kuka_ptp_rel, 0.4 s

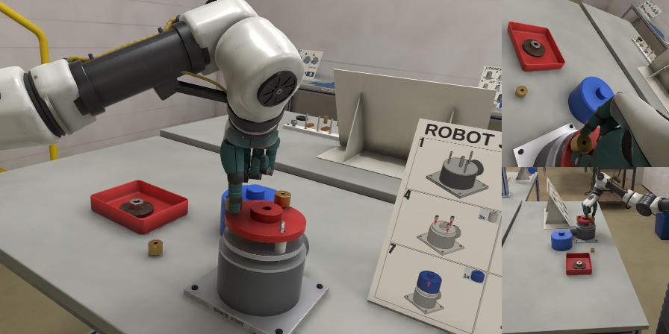R joints 55 52 53 67 -97 -60, 496 -586 153, 0 0 -100, 78 62 0, 10, tips 14 29 124, 15 63 125, 6 44 67, -10 40 59, -21 40 54. Torso joints 337. Base. Camera 80 -902 387, 77 54 -33, 60 -80 8

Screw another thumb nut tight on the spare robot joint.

PTP_REL {A1 -19.55, A2 7.56, A3 21.39, A4 0.36, A5 16.86, A6 35.81}
GRIP(0.0)
SET_thumb({thumb_x 1.0, thumb_y 4.0, thumb_z -0.7})
SET_index({index_x 0.9, index_y -5.2, index_z -1.1})
SET_middle({middle_x 0.1, middle_y 0.6, middle_z -2.8})
SET_ring({ring_x 0.1, ring_y 1.2, ring_z -2.1})
SET_little({little_x -0.4, little_y 1.3, little_z -2.3})
